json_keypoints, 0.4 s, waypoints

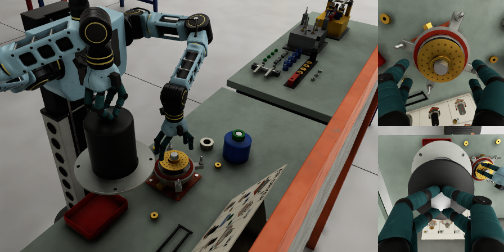R 419 -262 448, 0 0 -100, 1 100 0, 3, tips 19 -9 130, 19 10 128, -19 8 127, -19 -9 127. L 438 -3 154, 0 0 -100, 43 91 0, 99, tips 18 57 132, 19 -58 132, -19 -58 132, -19 58 132. Base. Camera 971 -743 953, -43 67 -61, 83 56 3
{"right": {"points": [418.7, -261.7, 568.2, 418.6, -272.9, 448.2, 418.8, -250.4, 448.2], "thumb": [18.6, -9.1, 129.9], "index": [18.6, 9.7, 127.6], "middle": [-18.6, 8.5, 127.3], "ring": [-18.6, -8.7, 127.3]}, "left": {"points": [438.1, -2.5, 274.2, 463.2, 51.2, 154.2, 412.7, -56.4, 154.3], "thumb": [18.3, 57.0, 131.9], "index": [18.6, -58.1, 131.8], "middle": [-18.6, -58.4, 131.7], "ring": [-18.6, 58.1, 132.2]}, "base": [0.0, 0.0, 0.000]}

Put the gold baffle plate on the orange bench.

{"right": {"points": [417.5, -261.1, 573.2, 417.8, -271.2, 453.2, 417.9, -251.2, 453.2], "thumb": [14.3, 7.0, 121.5], "index": [18.6, -6.7, 117.5], "middle": [-18.6, -12.3, 114.5], "ring": [-18.6, 12.9, 113.5]}, "left": {"points": [438.5, -1.0, 255.4, 457.2, 38.5, 135.3, 419.9, -40.9, 135.5], "thumb": [18.4, 40.1, 131.1], "index": [18.6, -40.9, 131.0], "middle": [-18.6, -41.3, 131.0], "ring": [-18.6, 42.6, 131.4]}, "base": [0.1, 0.0, 0.000]}
